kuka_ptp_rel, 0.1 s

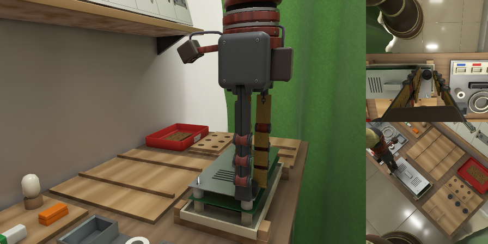R joints 5 17 37 92 0 35 -149, 569 -51 905, -1 0 -100, 59 81 -1, 33. Torso joints 255. Camera 705 248 1056, -16 -96 -22, -98 18 -3

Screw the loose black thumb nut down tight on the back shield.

PTP_REL {A1 -0.03, A2 -0.02, A3 -0.01, A4 0.01, A5 -0.04, A6 0.06, A7 0.18}
